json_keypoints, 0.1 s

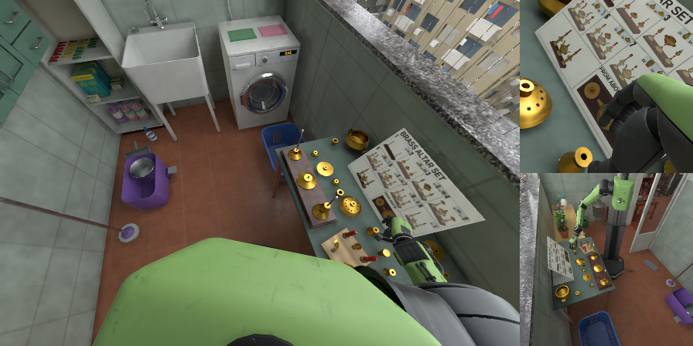R 343 -464 147, 11 -5 -99, 87 -47 12, 42, tips 15 19 124, 24 75 125, 6 76 125, -10 40 66. Base. Camera 114 11 884, 47 9 -88, 18 -98 0
{"arm": {"points": [329.5, -457.6, 265.8, 315.6, -449.5, 142.9, 369.5, -478.7, 150.4], "thumb": [14.5, 18.8, 124.1], "index": [23.9, 75.5, 125.2], "middle": [6.0, 75.6, 125.1], "ring": [-9.9, 40.2, 66.1]}, "base": [0.0, 0.0, 0.000]}

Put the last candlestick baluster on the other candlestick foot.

{"arm": {"points": [330.1, -456.1, 257.5, 315.8, -448.6, 134.7, 369.9, -477.4, 142.2], "thumb": [14.6, 18.5, 124.1], "index": [23.8, 75.5, 125.1], "middle": [5.9, 74.7, 125.1], "ring": [-9.8, 40.1, 65.7]}}
